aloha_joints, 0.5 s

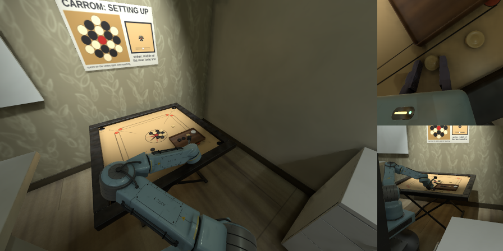R joints -51 74 -83 133 -30 -77 -65, 559 -42 521, 68 -11 -72, -16 -99 0, 37. Torso joints 121. Base. Camera 22 152 1128, 77 -30 -56, -36 -93 0
[-0.895, 1.286, -1.457, 2.322, -0.528, -1.344, -1.140, 0.51, 0.121, 0.000, 0.000, 0.000]

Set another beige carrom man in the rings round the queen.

[-0.896, 1.289, -1.451, 2.321, -0.522, -1.341, -1.141, 0.37, 0.121, 0.000, 0.000, 0.000]
